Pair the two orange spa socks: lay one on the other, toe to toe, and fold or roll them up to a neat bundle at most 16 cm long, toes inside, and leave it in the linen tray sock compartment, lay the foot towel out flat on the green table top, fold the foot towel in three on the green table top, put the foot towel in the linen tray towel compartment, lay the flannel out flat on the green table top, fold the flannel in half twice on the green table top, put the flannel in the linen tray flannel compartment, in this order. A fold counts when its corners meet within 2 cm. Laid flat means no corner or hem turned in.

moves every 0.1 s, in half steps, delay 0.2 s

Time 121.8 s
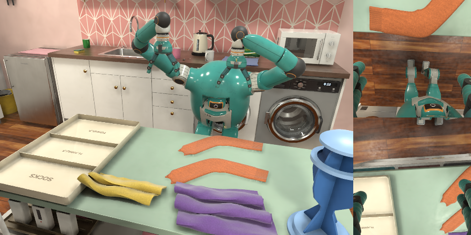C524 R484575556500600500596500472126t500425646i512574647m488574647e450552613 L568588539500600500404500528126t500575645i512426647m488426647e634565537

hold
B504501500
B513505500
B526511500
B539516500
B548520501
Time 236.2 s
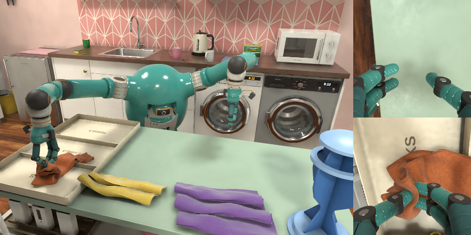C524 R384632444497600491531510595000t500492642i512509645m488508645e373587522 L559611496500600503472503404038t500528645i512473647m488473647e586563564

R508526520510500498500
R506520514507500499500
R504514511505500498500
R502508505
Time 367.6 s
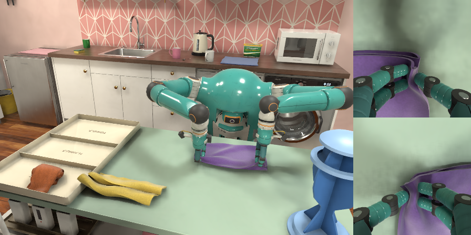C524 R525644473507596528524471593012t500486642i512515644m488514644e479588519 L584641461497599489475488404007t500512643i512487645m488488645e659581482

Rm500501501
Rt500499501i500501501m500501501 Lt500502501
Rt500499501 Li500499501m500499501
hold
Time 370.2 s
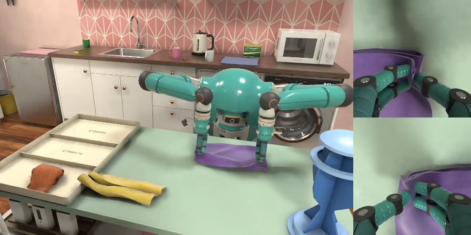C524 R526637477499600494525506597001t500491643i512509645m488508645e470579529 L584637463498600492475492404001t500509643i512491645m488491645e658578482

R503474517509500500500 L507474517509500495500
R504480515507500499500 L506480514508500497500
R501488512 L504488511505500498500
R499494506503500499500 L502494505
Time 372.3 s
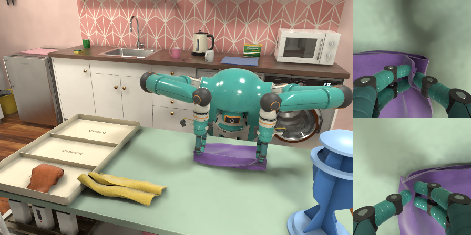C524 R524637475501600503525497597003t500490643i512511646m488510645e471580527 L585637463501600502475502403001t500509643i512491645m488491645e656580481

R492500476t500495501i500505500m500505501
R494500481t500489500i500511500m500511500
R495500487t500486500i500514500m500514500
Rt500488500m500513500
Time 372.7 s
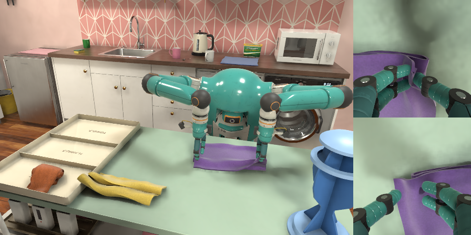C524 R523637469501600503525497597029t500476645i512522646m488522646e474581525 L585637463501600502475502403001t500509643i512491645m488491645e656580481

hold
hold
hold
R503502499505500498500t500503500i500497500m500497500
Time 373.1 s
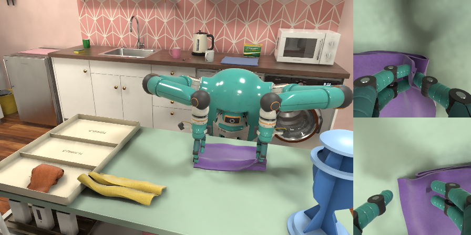C524 R523637468501600503525497597055t500464645i512535647m488535646e474581524 L585637463501600502475502403001t500509643i512491645m488491645e656580481

R504502500512498497500t500505500i500495500m500495500
R508506502521498494500
R510506503526498493500t500506499i500495499m500495499
R510510503530498493500t500501500i500499500m500498500
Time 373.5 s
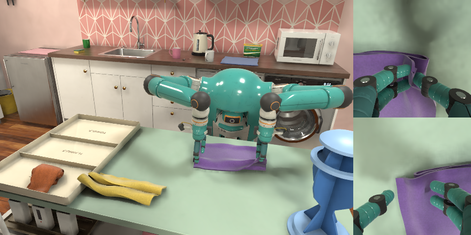C524 R523637468502600509525491597049t500467645i512532647m488533647e476582523 L585637463501600502475502403001t500509643i512491645m488491645e656580481

R506510501533498492500
R504512502533498492500
R502512501530498493500
R502514501522498495500
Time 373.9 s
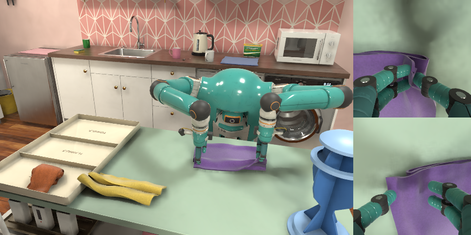C524 R525639469508595532522468592045t500469645i512531646m488530646e483586517 L585637463501600502475502403001t500509643i512491645m488491645e656580481

R502512501515498496500e524506487
R499510502 Le499496502
R500506500
R498504499 L499498497
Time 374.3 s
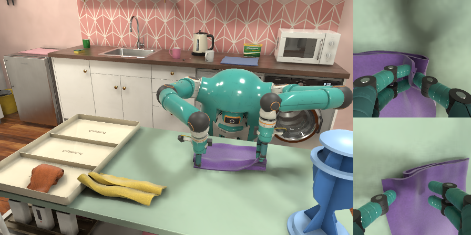C524 R525642470511588546519453586045t500469645i512531647m488530646e490590513 L585638463501600502475502403001t500509643i512491645m488491645e656580481

R498504495502500501500 L499502493
R496504489 L496500489
R494504486 L495500487
R493502483t500497501 L494500484
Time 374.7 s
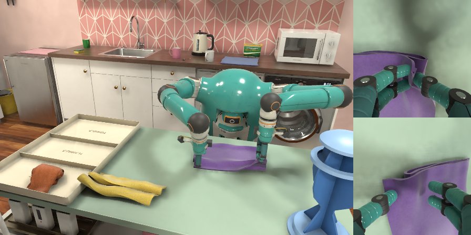C524 R525642469510588546519452586043t500470645i512531647m488530646e492590512 L584637462501600502475502403001t500509643i512491645m488491645e656579481

R494502481497500501500t500496501 L496502480
R495504482490500502500 L496502480
R496506485480500504500t500495501 L495502482
R494506486474500507500e466476519 L494502481
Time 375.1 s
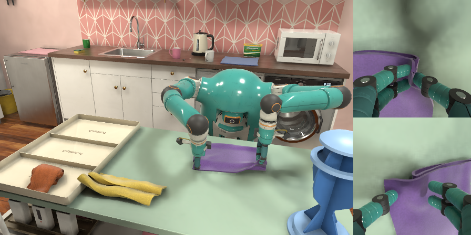C524 R524642466510589545519454586043t500471645i512531647m488530646e495591511 L583637459501600502475502403001t500509643i512491645m488491645e654580481

R494508484472500507500t500494501 L494502481
R494508484472500507500t500494501 L495502482
R495508487473500505500t500494501 L495502482
R495510487476502504500t500494501 L495502482
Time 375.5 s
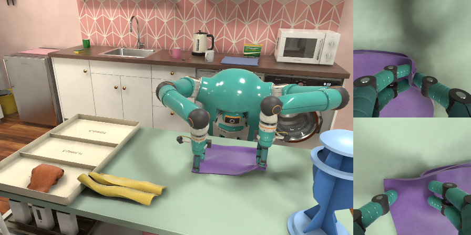C524 R523643462506596528521471594043t500470645i512531647m488530646e490587514 L582638455501600502475502403001t500509643i512491645m488491645e652580480

R496508489479502506500 L496500485
R495508491485500504500 L498500490
R497508492490500502500 L497500492
R498506495495500502500t500495501
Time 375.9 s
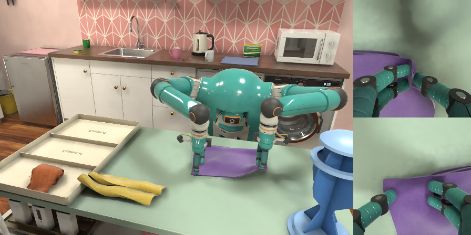C524 R522644460502599511522488597045t500468645i512531647m488530646e484584517 L582638452501600502475502403001t500509643i512491645m488491645e650581479

R499506497497500501500
hold
Rm500501500
R499506497502500501500
R495502496512500497500
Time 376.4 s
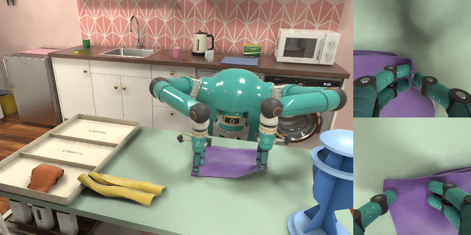C524 R522644459502600508522492597045t500468646i512531646m488530646e482584518 L581638451501600502475502403001t500509643i512491645m488491645e649581479

R495500493523500494500
R496498489530500493500i500500501m500501501 L500502496
R497498488532500493500t500496501 L499500493
R497500488522500495500 L497500492
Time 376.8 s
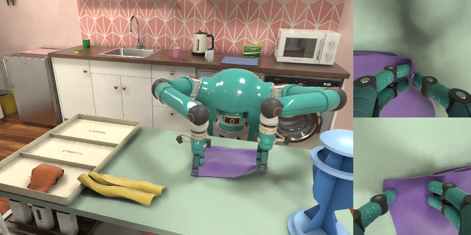C524 R522644458504599517521483596045t500468646i512530646m488530646e486585516 L581638451501600502475502403001t500509643i512491645m488491645e649581479

R495502487514500498500m500499500 L496502489
R496504485i500500499 L496502489
R496506485502500501500 L496502489
R495506491492500503500 L497500492
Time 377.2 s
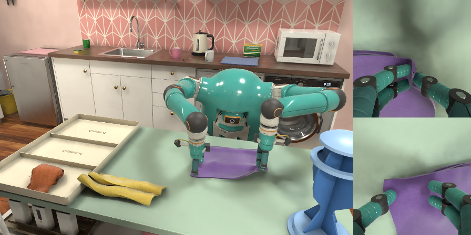C524 R521643456508594533520466592045t500469646i512531647m488531647e500590509 L581638449501600502475502403001t500509643i512491645m488491645e648582479

R495508496482500505500 L498500495
R497510501475500506500
R500512504470502507500 L499500497
R500512504468502507500t500494500
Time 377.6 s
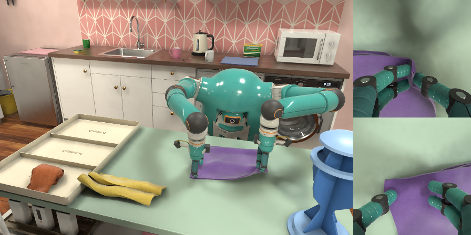C524 R521643454506596527521472594044t500469646i512530646m488531647e498589510 L580638448501600502475502403001t500509643i512491645m488491645e647582478

R499512506471500506500t500499500i500497500m500497499
R501510507483500503500t500506499i500496500m500494499 L499500502
R501506507t500515496i500490498m500489497e488490510 L500500504
R502506505t500524493i500484496m500483496 L503500504
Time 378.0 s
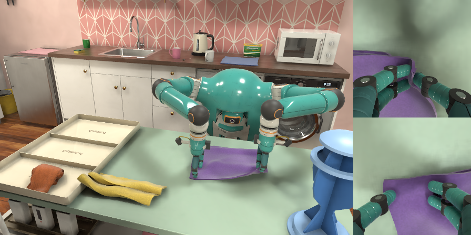C524 R521645454501600505522495597045t500468645i512530646m488530647e484584517 L580638447500600502475502403001t500509643i512491645m488491645e647582478

R501504507t500525490i500481494m500481494 L503500504
R501502507t500518493i500483495m500483495 L502500505
R501500507t500512496i500486497m500487497 L501500507
R503500508t500509498i500489497m500488497 L503500508
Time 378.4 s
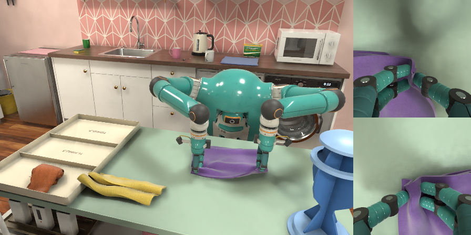C524 R521645456501600503522497597009t500490639i512517643m488515643e482583518 L581638448501600502475502403001t500509643i512491645m488491645e648582479

R503500508t500510497i500488497
R501500507t500512495i500487495m500486495 L502500505
R501500507t500513495i500486495
R503500508t500513494i500485494m500485494
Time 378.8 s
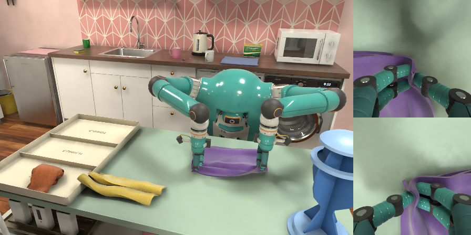C524 R521645457501600503522497597001t500494639i512513644m488512644e481582519 L581638450501600502475502403001t500509643i512491645m488491645e649582479

R503500508
R504500506t500514493i500484493m500484493
R502500505
hold
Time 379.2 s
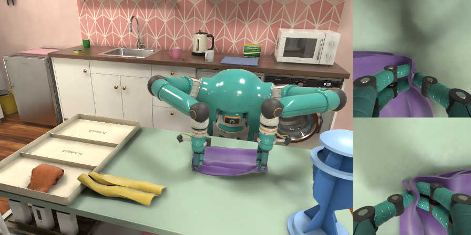C524 R522645459501600503522497597001t500494640i512513645m488511645e480582520 L581638450501600502475502403001t500509643i512491645m488491645e649582479

Rm500484493
R500500500
hold
Rt500515493
hold
R500500500i500483493 L502500501
R500494504t500515492m500483492 L502494505
R501486507 L501486507
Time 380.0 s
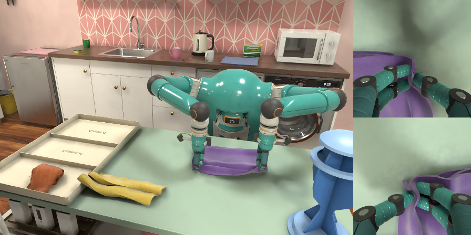C524 R522645460501600503522497597001t500494641i512513645m488511645e480582520 L581638450501600502475502403001t500509643i512491645m488491645e649582479

R501478512 L503478512
R503472517 L506472516
R505464522 L507466521
R506460525 L509460527502498501500e513474511
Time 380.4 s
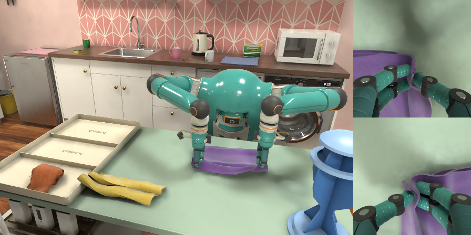C524 R522642461501600503522497597001t500494641i512513645m488511645e479580521 L582635452500600502475502403001t500509643i512491645m488491645e650581479

R506456529i500482492 L508456533
R507454535500498500500 L507456535
R510454538 L507458535501498498500
R509454540 L508456537
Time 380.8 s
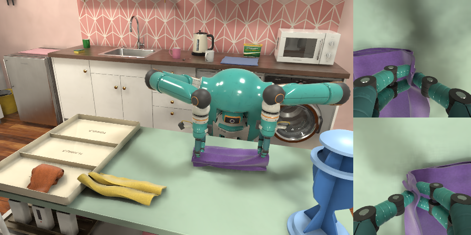C524 R523634467501600502522498598000t500494641i512513645m488511645e477575525 L583627458500600502476502403001t500509643i512491645m488491645e653576482

R509452545 L508456542
R510454547 L509456545500498500500
R512458548 L511456546
R514464549 L513460546
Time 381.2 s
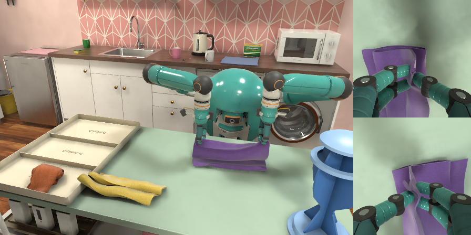C524 R525624476501600502521498598000t500494641i512513645m488511645e474570529 L585618466501600502477502403001t500509643i512491645m488491645e655571484

R513470551 L512470548
R514476554 L511478550500498500500
R511488554 L512488553
R511496554500498500500e489486523 L514494554503498499500e517486515
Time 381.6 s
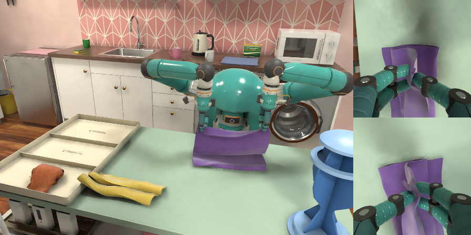C524 R528615486501600502521498598000t500494641i512513645m488511645e472566534 L587609476500600502477502403001t500509643i512491645m488491645e659567487

R510502552 L513500551
R511506550 L512502548
R508506544 L510504543
R505506536 L510504534500498500500
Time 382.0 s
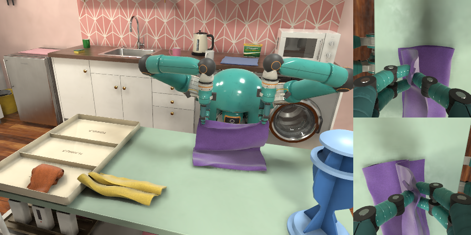C524 R530614498500600502520498598000t500494641i512512645m488511645e468563540 L590607488501600502479502402001t500509643i512491645m488491645e662565490

R504506529 L507506526
R504506520 L505504518
R502504510 L502502510
hold
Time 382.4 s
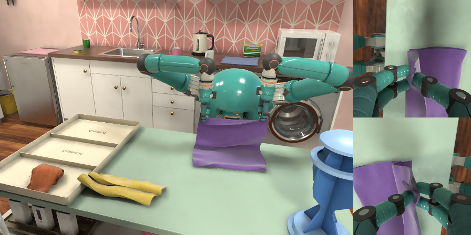C524 R531615507500600502520498598000t500494641i512512645m488511645e466563542 L592608495500600502480502402001t500509643i512491645m488491645e665564492

hold
R500500500
hold
hold
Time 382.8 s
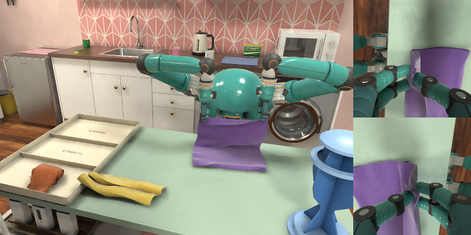C524 R532616508501600502520498598000t500494641i512512645m488511645e466563543 L592609497500600502480502402001t500509643i512491645m488491645e665564492

hold
R497504496 L498506495
R496508489 L497512488
R495514482500498500500 L495520482
R494518479 L492526476500498500500
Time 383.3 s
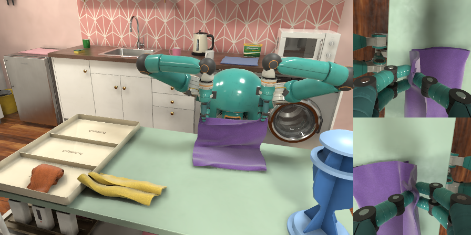C524 R532616508500600502520498598000t500494641i512512645m488511645e466563543 L592609496500600502480502402001t500509643i512491645m488491645e665564492

R493524474 L490534471
R493526470500498500500 L490538466500498500500
R494528466 L489540463
R494526466500498500500e506508487 L489540463499498502500
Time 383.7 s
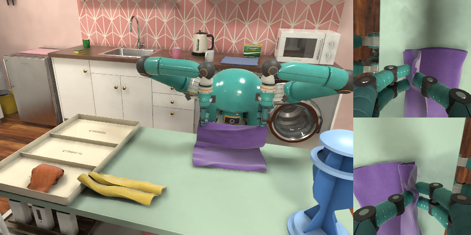C524 R530620503500600502519498598000t500494641i512512645m488511645e466565541 L591615491501600502481502402001t500509643i512491645m488491645e664567489

R491528469500498500500m500483492 L488540465e491512491
R493526470 L488538465500498500500
R492528467500498500500 L489538463
R492528467500498500500 L492542463498498499500
